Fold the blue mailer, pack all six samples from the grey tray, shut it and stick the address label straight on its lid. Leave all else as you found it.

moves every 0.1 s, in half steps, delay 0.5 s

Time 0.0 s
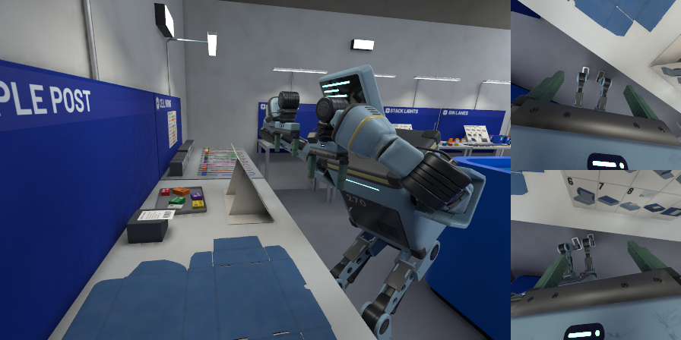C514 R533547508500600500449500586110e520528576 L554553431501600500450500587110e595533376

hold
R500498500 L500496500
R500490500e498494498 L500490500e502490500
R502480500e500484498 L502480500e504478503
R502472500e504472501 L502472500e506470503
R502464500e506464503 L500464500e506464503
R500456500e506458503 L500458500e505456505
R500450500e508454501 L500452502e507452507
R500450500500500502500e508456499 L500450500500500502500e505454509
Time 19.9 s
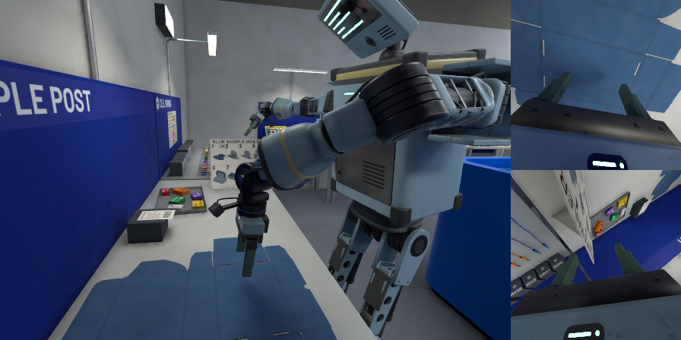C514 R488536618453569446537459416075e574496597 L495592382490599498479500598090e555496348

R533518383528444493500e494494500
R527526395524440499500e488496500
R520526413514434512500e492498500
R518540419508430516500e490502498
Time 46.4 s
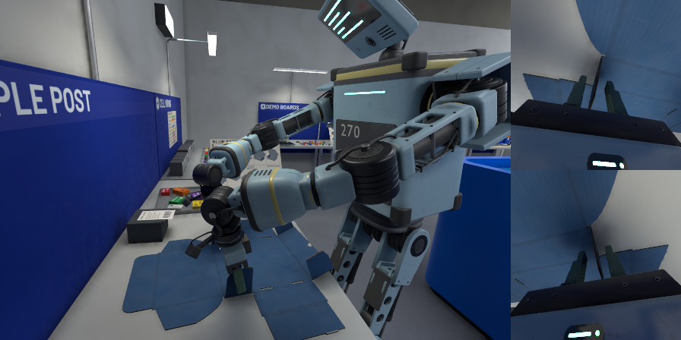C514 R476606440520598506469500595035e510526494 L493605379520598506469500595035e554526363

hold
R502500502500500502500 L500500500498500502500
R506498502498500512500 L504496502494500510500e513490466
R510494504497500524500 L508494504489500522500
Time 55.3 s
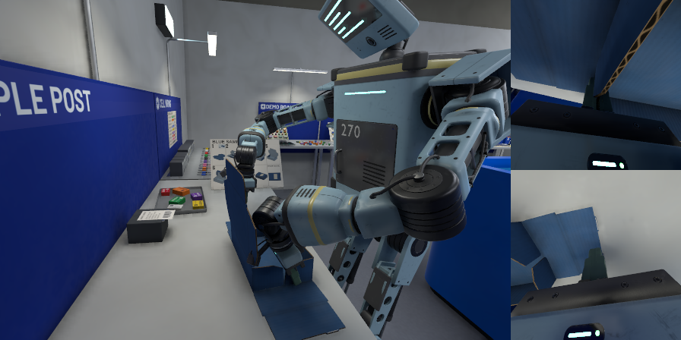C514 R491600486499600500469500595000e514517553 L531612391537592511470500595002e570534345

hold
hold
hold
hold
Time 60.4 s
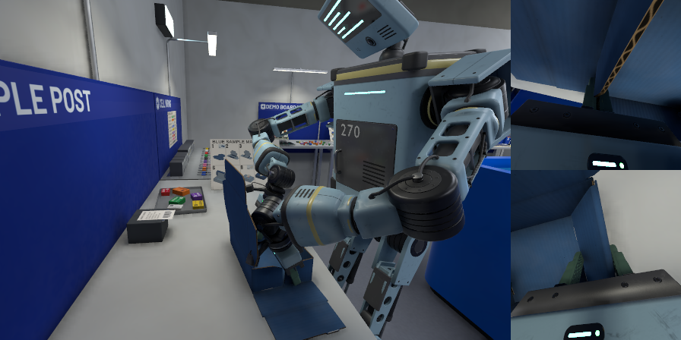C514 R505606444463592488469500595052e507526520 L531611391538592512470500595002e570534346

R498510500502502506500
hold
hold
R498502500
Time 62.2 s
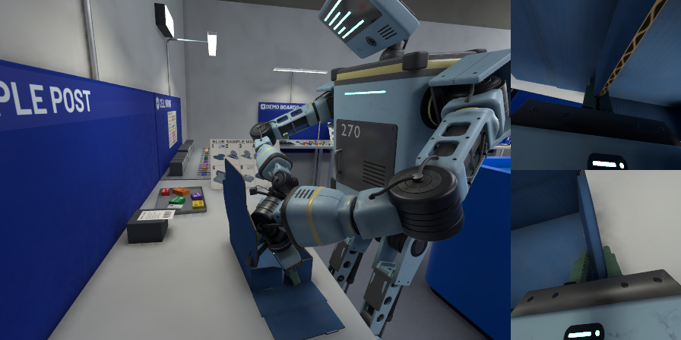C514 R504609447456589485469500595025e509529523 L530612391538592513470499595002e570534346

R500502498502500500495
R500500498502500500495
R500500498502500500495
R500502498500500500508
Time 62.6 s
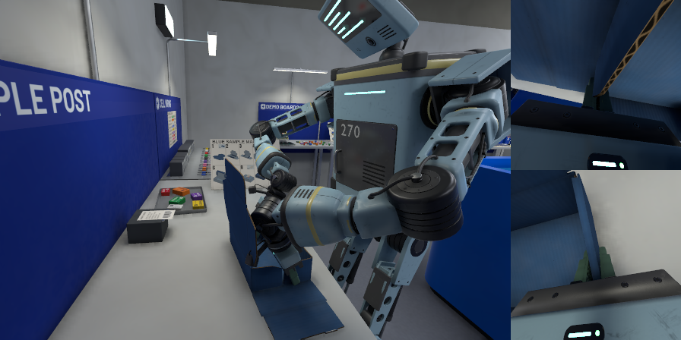C514 R503609448456589485469501595011e508528525 L530612391538592512469500595002e570534346

R500512498
R498522498
R498530498
R498536500500500500514
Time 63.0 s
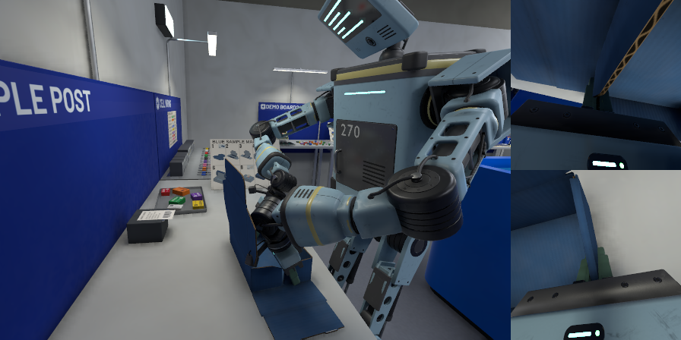C514 R503609449456589486469500595009e508528524 L530612391538592512470500595002e570534346

R498536500
R496532502502502504487
hold
R494528500500502508493
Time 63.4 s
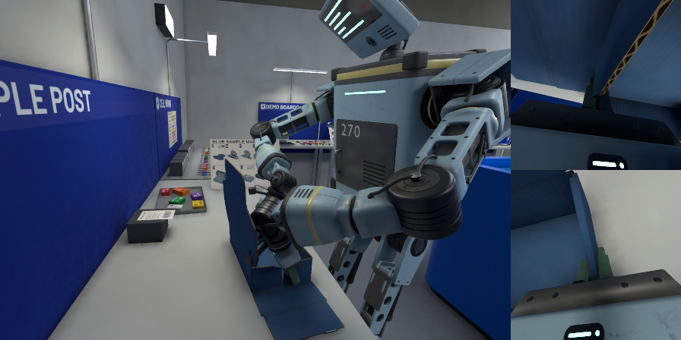C514 R503611448456589486469500595010e509529524 L530612391538592512470500595002e570534347

R494514500
R494502500498502508489e500500496
R494498498498500508500
L506510498500500498528
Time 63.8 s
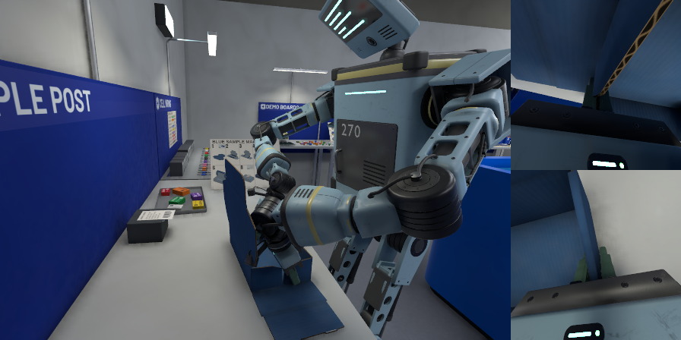C514 R503611448459590486468500595012e509529524 L530612391538592512470500595002e570534347

hold
hold
hold
hold
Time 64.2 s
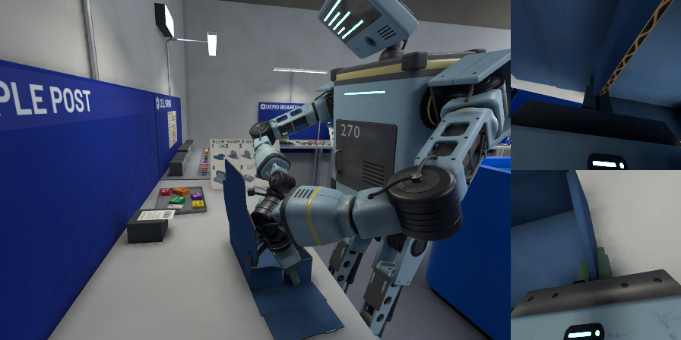C514 R503611449459590487469500595009e508528524 L530612391538592512470500595002e570534346

hold
L506502496
L502456494498500506500
R498502502 L498402492494500518470
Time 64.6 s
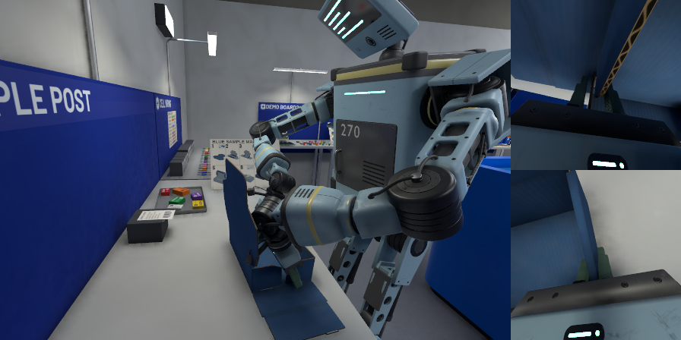C514 R503611448459590486468500595009e508528524 L530612392537592512470500595030e570534346

L495380480491500526500
L501398464491500526500e532440439
L506458426493500522500e552460439
L511518392494500518500e572482442
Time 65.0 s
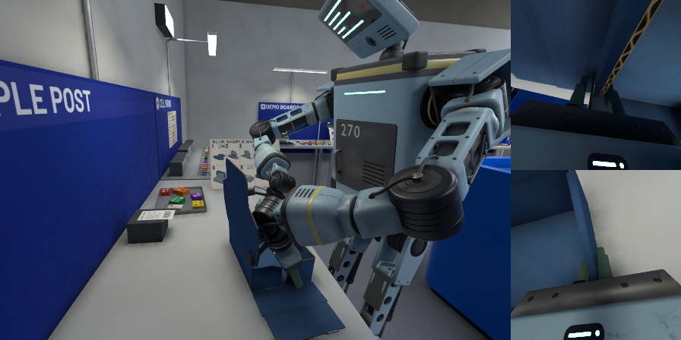C514 R503611448457589486468500595009e508528524 L531608391536593511470500595030e571532344

L515548376496500516500
L513550374496500516500
L513550376494500514500
L513552384494500514500
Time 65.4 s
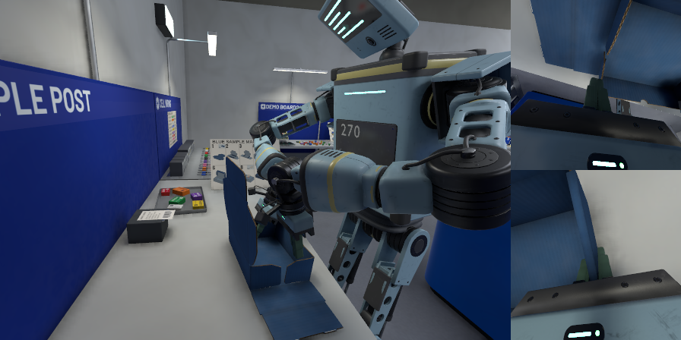C514 R503611448456589486469500595009e508528524 L530588382516599505470500595000e579521331

L508558428
L503562476
L500550500e490516510
L500532502e492508506
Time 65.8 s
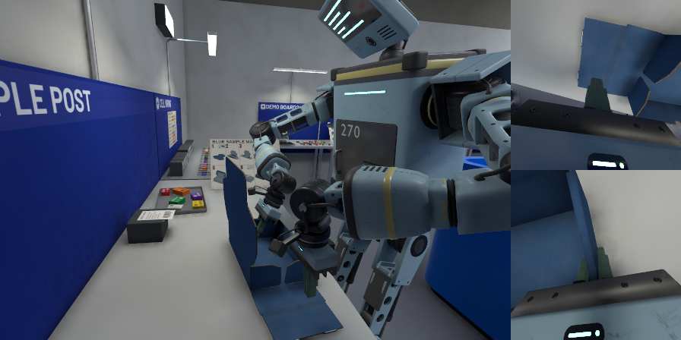C514 R503611448456589486469500595009e508528524 L533598355504600501470500595000e596520321

L498514502
hold
L500502500500500502500
hold
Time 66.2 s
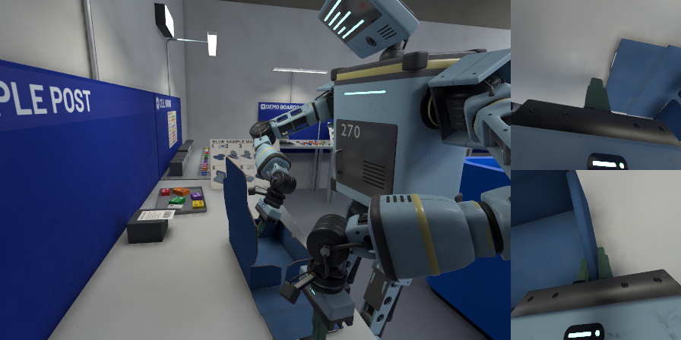C514 R503611448456589486469500595009e508528524 L535609345501600500470500595000e600522321

hold
R500504502492500498500 L498500512512498504500
R500504502486500496500 L497498522520498505500
L497492520518498506500
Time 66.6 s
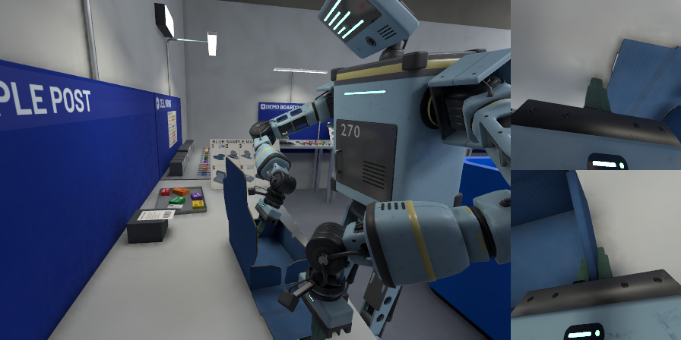C514 R503611448456589486469500595009e508528524 L534612346501600500470500595000e598523322

L494486518512500504500
L494482518510500502500
R500504500500500502500 L494478518510500502500
R500502498504498504500 L493466524514500504500
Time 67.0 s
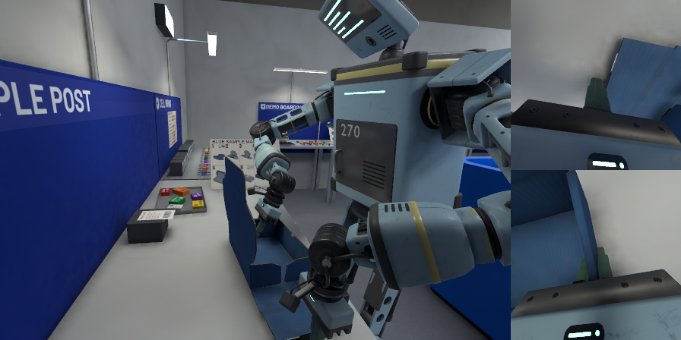C514 R503611448458589482469505595009e509528527 L534612348498600507469492595000e600524321

R502502494504498506500 L491452528516500506500
R502502492504498504500 L489442536518500508500
R502502492502498504500 L487438540520500505522
R502502494 L485438546530500499500
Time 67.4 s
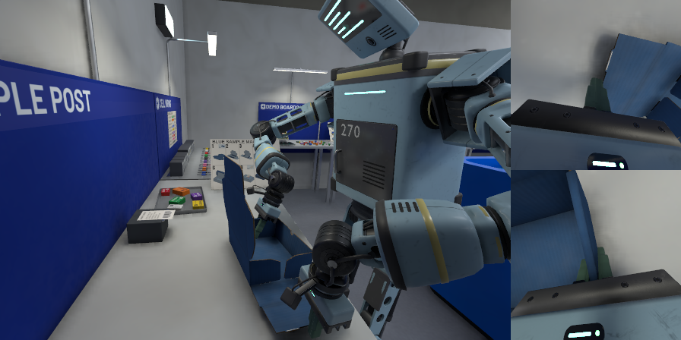C514 R503611449459589482469505595009e509528527 L533609350496599515469485594000e601523320

L481440555542500495540
L480462561552498497530e488510506
L478486567556494498537
L480508565550492499500
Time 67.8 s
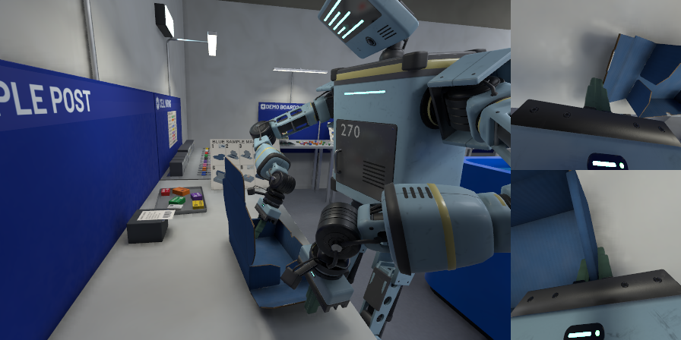C514 R503611449457589486469500595009e509528525 L531598357491596526470473591000e604520319

L480518565540494499527
L480522567526496499500
L478522567514498500500
L482520559498500500500
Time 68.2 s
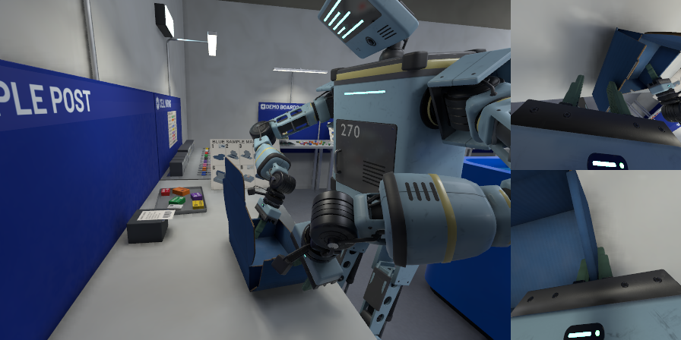C514 R503611449457589487470500595009e509528524 L527588368492583555468445578050e603520319

L485520550484502500492
L487520542470504501500
L489524536458506499486e444476513
L495526522442508496500
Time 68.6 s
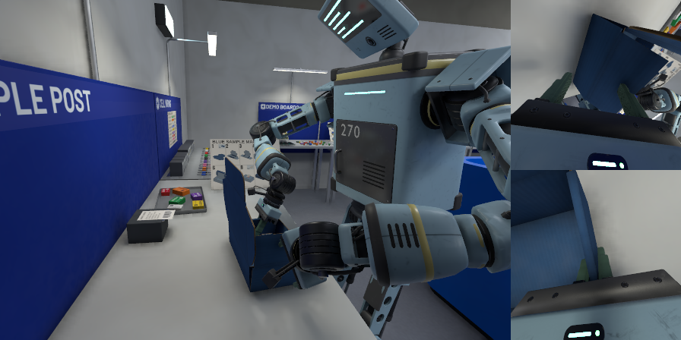C514 R503611449457589486469500595009e509528524 L522592384490565575465427559084e598531325

L498526508428506498490
L498526500424500510500e433466528
L494522498429498522500
L494522494435496530489
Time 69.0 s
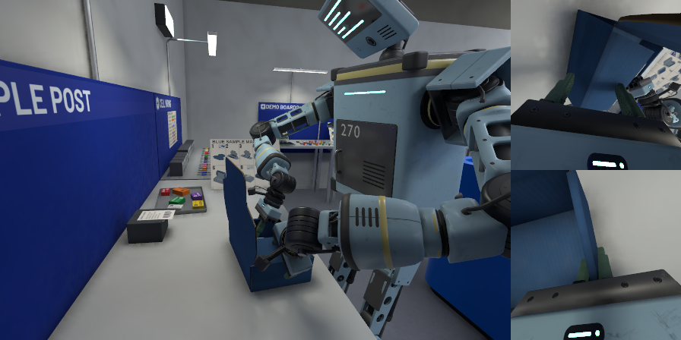C514 R503611449457589486469500595009e509528524 L520595393491576564466437570070e592531328

L496528490453494535500
L498534494477496539500
L502534494487498532503
L504526494491498522500
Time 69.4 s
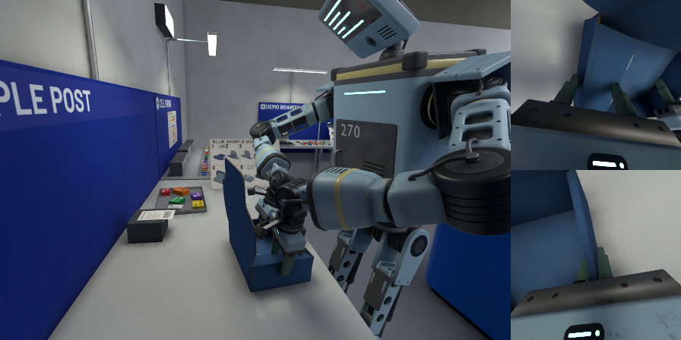C514 R503611449457590487469500595009e509528524 L519600394490598518469480593060e578524332

L502520498490498514500
L500516498492498508495e496512510
L500512498496498504500e494504506
L500508494498498502487
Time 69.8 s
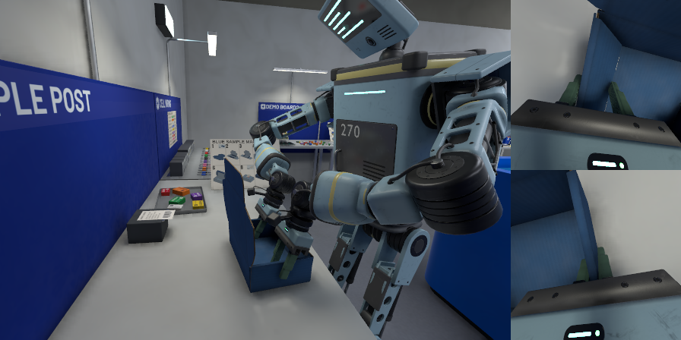C514 R503611449458590487469499595009e509528524 L518606393466593488469501595049e573527338

L500504492
L502500492502500500490
L504498486500500500490
L504496484500500502490
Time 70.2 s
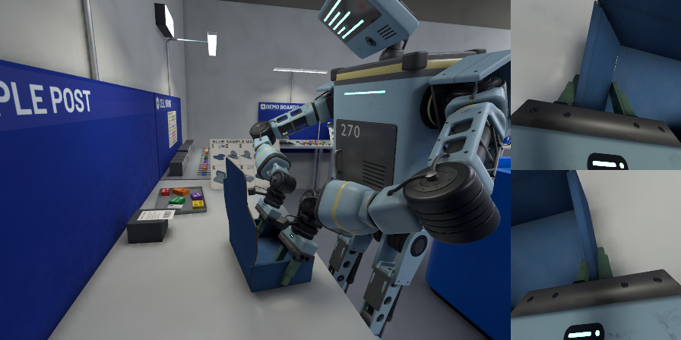C514 R503611449457589486469500595009e509528524 L519610392457589482467504594049e574531339

L504498484502500502490
L502498488502502500490
L502498492500502500490
L500498496500500500491
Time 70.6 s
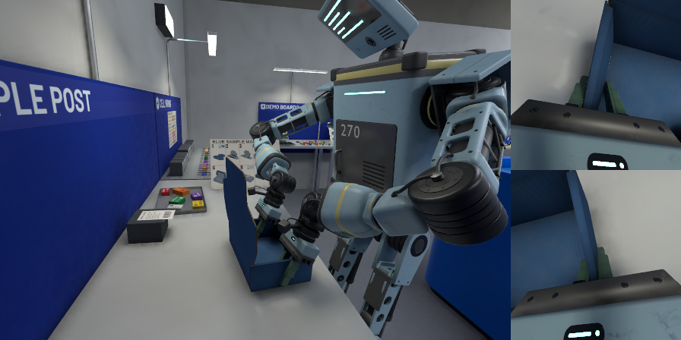C514 R503611449457589486469500595009e508528524 L519610390457589483468502595031e576531338

L500500498500500500492
L500500500500500500494
L500500502500500500495
L498498504502500500495
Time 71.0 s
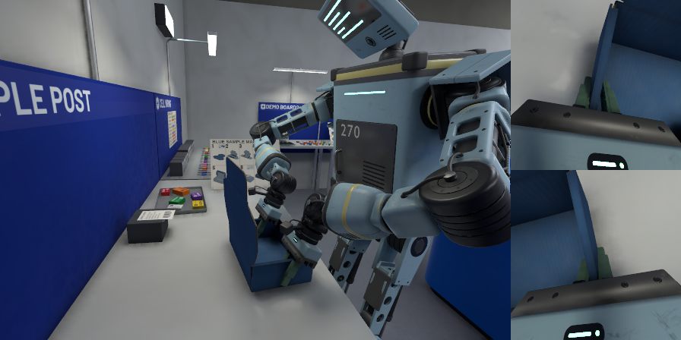C514 R503611448457589486469500595009e508528524 L520609388455588485469500595016e578530335

hold
L500500504502500500508
L500510502
L500520502
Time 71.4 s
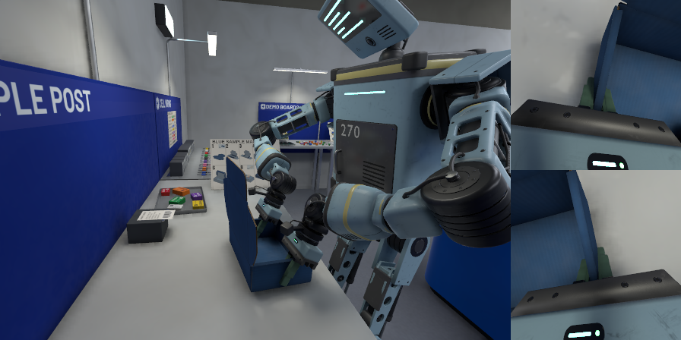C514 R503611448457589486469500595009e508528524 L520610387456588484469501595009e578530335

L500528502
L502534500500500502514
L502534500
L502532498500500502487
hold
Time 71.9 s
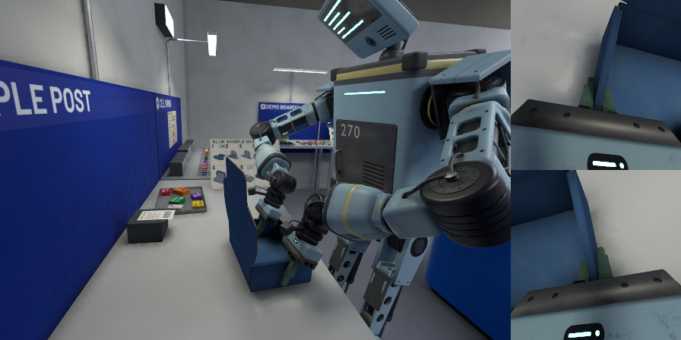C514 R503611449457589486469500595009e508528524 L520610387456588485469501595009e578530335

L502526496496500504492
L502514498
L500500498e502500498
L500496498498500508495
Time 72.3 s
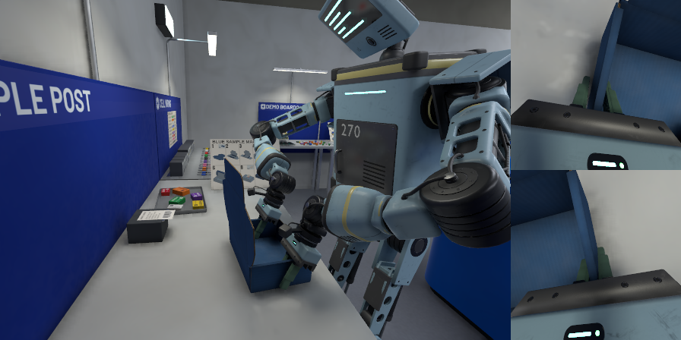C514 R503611449459590487470500595009e508528524 L520611388457589487469499595023e579530336

L498498500498500508495
L498500500498500506495
hold
hold
